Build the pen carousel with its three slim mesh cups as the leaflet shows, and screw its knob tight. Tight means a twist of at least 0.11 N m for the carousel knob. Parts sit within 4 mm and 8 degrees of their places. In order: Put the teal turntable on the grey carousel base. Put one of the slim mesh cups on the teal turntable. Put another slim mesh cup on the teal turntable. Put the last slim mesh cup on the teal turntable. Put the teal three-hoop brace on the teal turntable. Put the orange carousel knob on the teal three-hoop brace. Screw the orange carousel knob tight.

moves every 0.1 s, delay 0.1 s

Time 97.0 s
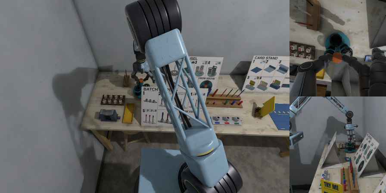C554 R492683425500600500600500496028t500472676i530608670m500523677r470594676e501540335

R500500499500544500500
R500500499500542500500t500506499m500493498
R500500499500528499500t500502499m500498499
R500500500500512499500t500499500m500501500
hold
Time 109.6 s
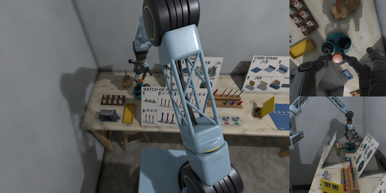C554 R492683425500600500562500579028t500472675i530595676m500524678r470595676e514538340

R501499500500544499500
R501500500500544499500
R501500499500544500500
R501500499500544500500
R501500499500545499500
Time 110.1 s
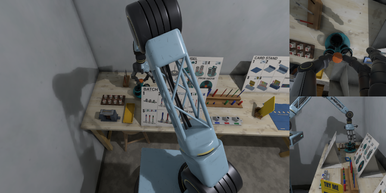C554 R492683425500600500600500509028t500472676i530595676m500524677r470595676e504540337

R500500499500545499500
R500500499500544500500t500507498m500492498
R501500499500532500500t500503499m500496499
R501500499500515500500t500499500m500499500
R501500500500504500500m500501500
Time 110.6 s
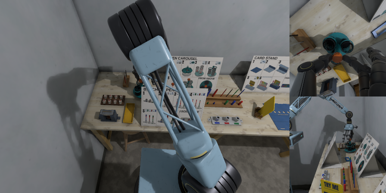C554 R492683424500600500579500438028t500472676i530595676m500524678r470595676e494543333

Rt500499500
R500500500m500502500
Rt500498500m500502500
Rt500495500i500505497m500506500r500505497
Rt500494500i500516492m500506500r500516491
R500500500500487500500t500497500i500517491r500517491
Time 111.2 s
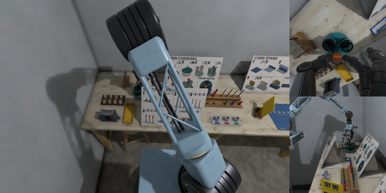C554 R492683424500600500576500435035t500468676i530596675m500527678r470596676e494543333

R501500500500469500500i500519488r500521487
R502499501500458500500i500514489m500501500r500515489
R501499501500456500500i500511491r500510492
R499500500500456500500r500504496
R500500500500456500500i500504497r500505496
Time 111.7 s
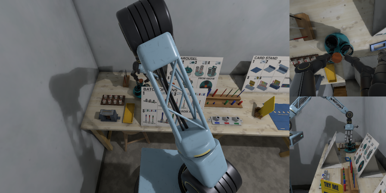C554 R493683425500600500599500483043t500465676i530621660m500531678r470620661e501541335

R500500500500455500500
R500500501500455500500r500504496
R500499501500456500500
R500499501500456501500r500501499
R500499500500456501500
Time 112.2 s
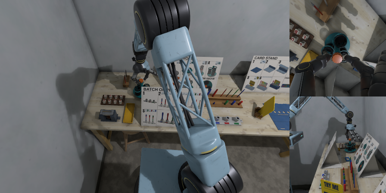C554 R493683425501600500579499561043t500465676i530625657m500532678r470624657e511539339

R500500500500456500500
R499500499500456500500
R499500500499456500500
R500500500499456500500
R500500500500456500500
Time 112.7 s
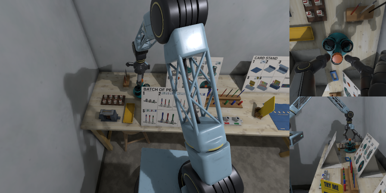C554 R492683425500600500510500599043t500465676i530625657m500532678r470625657e521538343

R500500499500456500500
R500500500500456500500
R500500500500456501500
R500500500499456501500
R500499499500456500500
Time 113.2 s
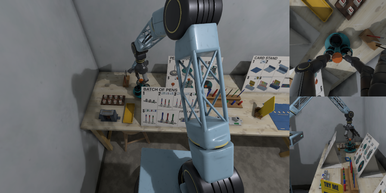C554 R492683425500600500434500575043t500465676i530625657m500532678r470625657e531538346

R500500500500456500500
R500500499500455500500
R501500500500455500500
R501500499500456500500t500504500m500496500
R500500499500457500500t500508500m500493500
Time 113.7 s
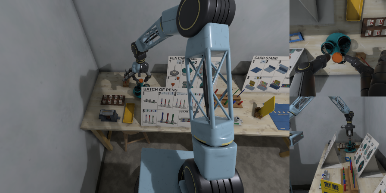C554 R492683425500600500400500503043t500465676i530625657m500532678r470625657e541540350

R500500500500469500500t500511500m500491500
R500500500500486500500t500503499i500499501m500496499r500499501
Rt500505499i500496503m500492498r500494505
Rt500507497i500492507m500489496r500493506
Ri500492506m500490497r500493506
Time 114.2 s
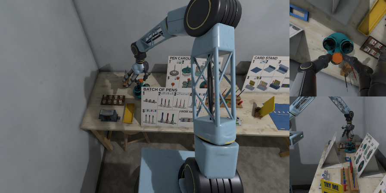C554 R492683425500600500409500459030t500471676i530623658m500525678r470623658e547542352

R500500500500513500500t500508498i500492506m500490497r500492506
R500499500500531500500i500492506r500492506
R500499500500542500500i500492505r500492506
R500499500500545500500i500492505r500492505
R500500500500545500500i500492505r500492505
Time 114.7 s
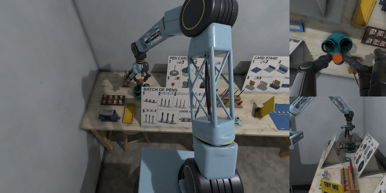C554 R492683425500600500400500504028t500472676i530609669m500524677r470611668e540540350

R500500500500544500500i500492505r500493504
R500500500500544500500i500492504r500493504
R500499500500544500500
R501499500500544500500
R501499500500544500500i500496501r500497501
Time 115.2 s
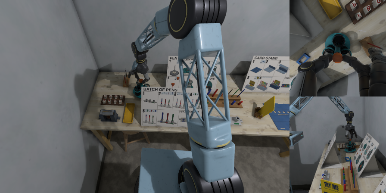C554 R492683425500600500428500570028t500473676i530598675m500524677r470601674e532539347

R501499500500544500500
R501500500500544500500r500498501
R501500500500544500500r500497501
R501499500500544499500
R501499499500544499500
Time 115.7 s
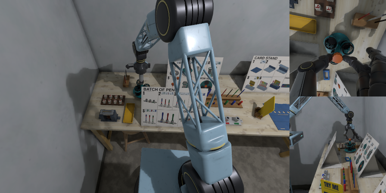C554 R492683425499600500509500600028t500473676i530594676m500524678r470596676e520538343

R501500499500544500500
R501499499500544500500
R501499499500544500500
R501500499500544499500
R501500499500544499500
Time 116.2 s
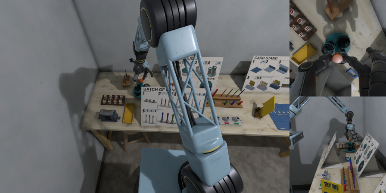C554 R492683425500600500573500568028t500473676i530594676m500524678r470595676e512538339

R501500499500545500500
R501500499500545500500
R501500499500544500500e476506491
R501500499500544499500
R501500499500544499500
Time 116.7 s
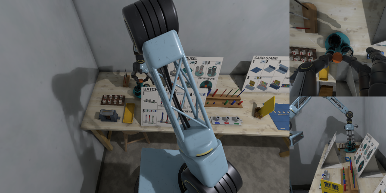C554 R492683424499600500600501492028t500472676i530594676m500523677r470595676e501541336

R501500499500543500500t500507498m500491498
R501500499500532500500t500503499m500496499
R501500499500516499500t500501500m500501500
Rt500499500
R501501499500500500500m500501500
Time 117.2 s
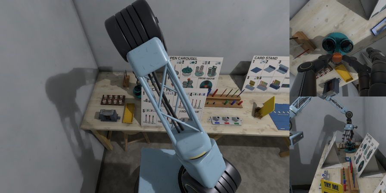C554 R492683424500600500576500435029t500471676i530594676m500523678r470595676e493544333

Rm500501500
R500500500t500499500i500502499m500503500r500502499
Rt500495499i500507497m500507500r500507497
R500500500i500518490r500518490
R500500500500490500500i500520489r500520488
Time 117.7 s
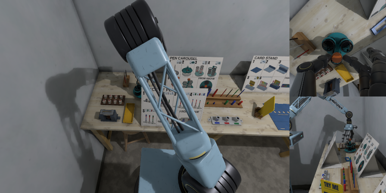C554 R492684424500600500576500435035t500468676i530597675m500527678r470597675e493544333

R500500501500473500500t500499500i500516490m500502500r500516489
R501499502500461500500i500512491r500513490
R501499502500457500500i500509493r500509493
R500500500500456500500r500506495
R500500500500456500500i500503497
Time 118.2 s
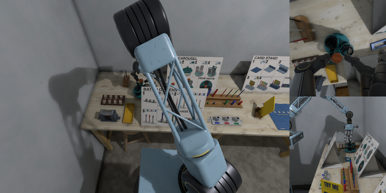C554 R493684425500600500598500479043t500465676i530621660m500531678r470622659e499542335

R500499500500457500500i500501499r500501499
R500499500500457501500i500501499
R500500500500457501500
R501500501500457500500
R501499501500457500500i500503497
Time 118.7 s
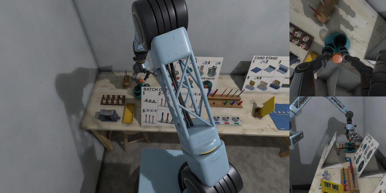C554 R493684425500600500578500562043t500465676i530623659m500531678r470624657e511539339

R500499501500456500500
R500500500500456500500
R500500500499457500500
R499500499499457500500
R500500499500457500500
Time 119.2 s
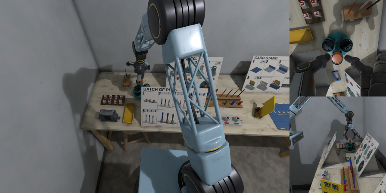C554 R493683425500600500517500598043t500465676i530622659m500531678r470624657e519538342

R500500499500457501500
R500500500500457500500
R500500500500457500500
R499500499500457500500
R500500499499457500500
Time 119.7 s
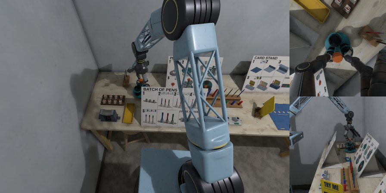C554 R492683425500600500441500581043t500465676i530622659m500531678r470624657e529538346

R501500500499457500500
R500500500500456500500
R500500499500456501500
R500500499500457501500
R500500500500457500500
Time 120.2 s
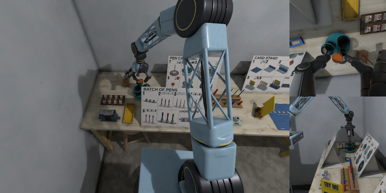C554 R492683425500600500401500514043t500465676i530622659m500531678r470624657e539540350

R500500500500457500500
R500500500500457500500
R501500500500457500500t500503500i500503498m500497500
R500500499500457500500t500506500m500494500
R500500499500466500500t500509500m500491500
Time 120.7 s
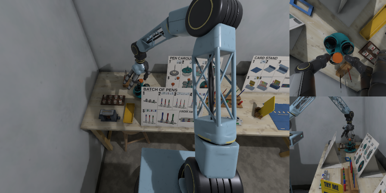C554 R492683425500600500421500439042t500466676i530623659m500531678r470624657e549543353

R500499500500483500500t500504500m500496500
Rt500504500m500496500
Rt500502499i500499501m500495498r500499501
R500500499t500508497i500494505m500486495r500494505
R500500499500510500500t500514495i500493506m500478492r500493506
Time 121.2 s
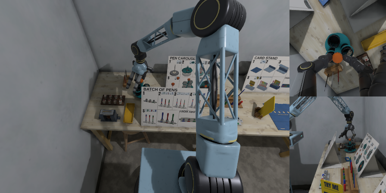C554 R492683425500600500443500418030t500471676i530624657m500525678r470624657e553545355

R499500500500527500500t500515495i500492506m500478492r500492506
R499500500500541500500i500492506m500478492r500492506
R500500500500545500500i500492506r500492506
R500500500500545500500i500492505r500492505
R500500501500545500500t500515495i500492505r500492505
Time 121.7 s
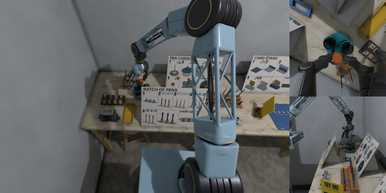C554 R492684425500600500410500455027t500472675i530613666m500523677r470613666e547542352

R500500501500545500500i500492505r500492505
R500499500500545500500i500492505r500492505
R501499500500545500500i500492505r500492505
R501500501500545500500i500493504r500493503
R501500501500544500500
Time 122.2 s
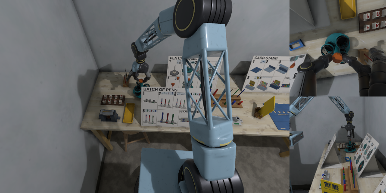C554 R492684425500600500407500536027t500473675i530601674m500523677r470601674e536539349

R501499500500544500500
R501499500500545500500i500499500r500498501
R501500500500545499500
R501500500500545499500
R501500500500545500500i500498500
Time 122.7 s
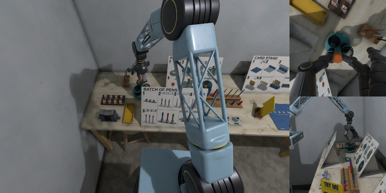C554 R492684425500600500471500596027t500473675i530596676m500523677r470595676e524538344

R501500500500538500500
R501500500500527500500
R501500500500519499500
R501499500500517499500
R501499500500516500500
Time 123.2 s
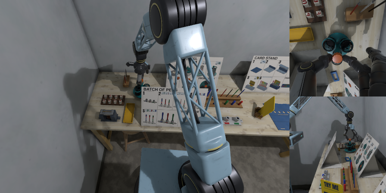C554 R492684425500600500526500597027t500473675i530594676m500523677r470595676e518538342

R501500499500516500500
R501500499500516500500
R501500499500516500500
R501500499500516500500
R501500499500517500500
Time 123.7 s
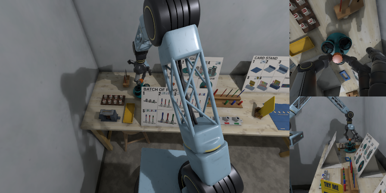C554 R492684425500600500554500584027t500473675i530594676m500523677r470595676e514538340

R501500500500517500500
R501500500500516500500
R501499499500516500500
R501499499500517500500
R501500499500517500500
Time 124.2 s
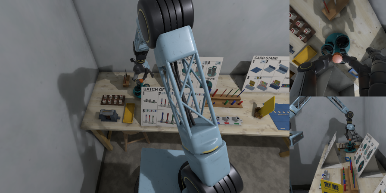C554 R492684425500600500577500564027t500473675i530594676m500523677r470595676e511539339

R501499499500516500500
R501499499500514500500
R501499499500510500500
R500500500500497500500
hold
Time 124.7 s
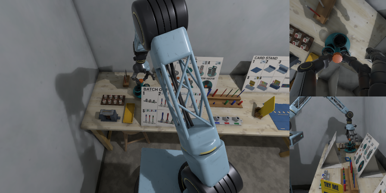C554 R493684425500600500589500545027t500473675i530594676m500523677r470595676e508539338

hold
hold
hold
R501499500500501500500
R501499499500503500500
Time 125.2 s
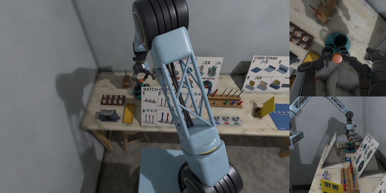C554 R492684425500600500587500550027t500473675i530594676m500523677r470595676e509539338

R500500499500503500500
R500500499500503500500
R500499499500504500500
R500499499500504500500
R500499499500504500500
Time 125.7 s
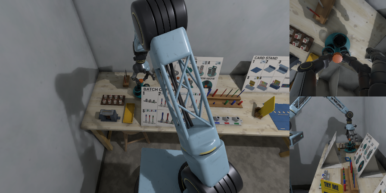C554 R492684425500600501590500544027t500473675i530594676m500523677r470595676e508539338

R500499500500504500500
R500500500500499500500
hold
hold
hold
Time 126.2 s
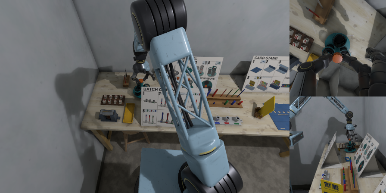C554 R492684425500600501590500544027t500473675i530594676m500523677r470595676e508539338

hold
R500499500t500507498m500489497
R500498499t500501500m500499500
Rt500499500m500501500
hold
Rt500499499m500500499
Rt500499500i500502499m500501500r500502499
Rt500495500i500504498m500505500r500504498
Rt500491500i500514493m500511500r500516492
Rt500488500i500522488m500512500r500517490
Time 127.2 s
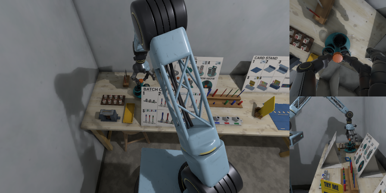C554 R492683424500600501590500544033t500470675i530596675m500527678r470596676e508539338

Rt500487500i500520488m500512500r500516490
Rt500492500i500514489m500506500r500513490
R500494500t500498500i500509493m500501500r500512491
R500484500t500497500i500506495m500502500
R505474498t500494500i500504497m500506500r500505496
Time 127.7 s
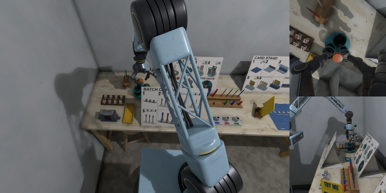C554 R492683424500600501590500544060t500457675i530621660m500540678r470620661e508538337

R511468496t500490500m500509500
R520466493t500488500m500511500
R529467489t500488500m500512500
R536471486499500500500t500488500m500512500
R538474486m500509500
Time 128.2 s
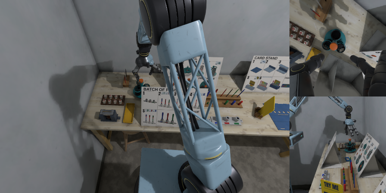C554 R500667422500600501590500544083t500445675i530625657m500552678r470624657e514529329

R534479487
R528483488
R519489491
R511494495
R505497498
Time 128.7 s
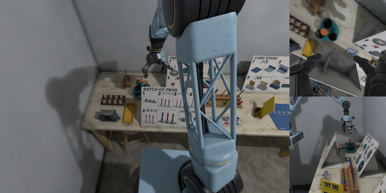C554 R516657415500600501590500543099t500437675i530625657m500560678r470624657e524520321

hold
hold
hold
hold
hold
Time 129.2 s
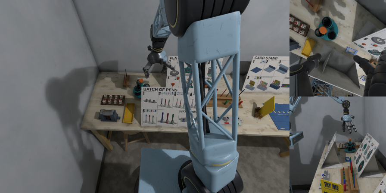C554 R517656415500600500590500544099t500437675i530625657m500560678r470624657e524520320

hold
hold
hold
hold
hold
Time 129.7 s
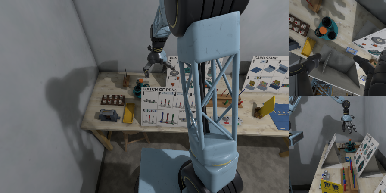C554 R517656415500600500590500544099t500437675i530625657m500560678r470624657e524520320

done
